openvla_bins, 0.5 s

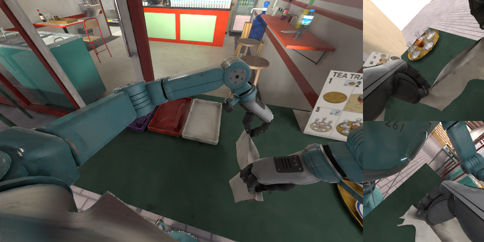R 186 167 335, 0 69 72, -97 -19 18, 0, tips 16 43 123, 23 53 125, 3 53 124. L 234 38 460, 0 70 72, -97 -18 18, 0, tips 12 -47 121, 22 -56 125, 4 -58 125. Base. Head 28 46. Camera 533, 0 -69 -72

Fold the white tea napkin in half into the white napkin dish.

119 119 134 129 125 131 0 128 128 128 128 128 128 128 128 128 119 119 133 135 129 126 0 128 128 128 128 128 128 128 128 128 128 128 128 128 128
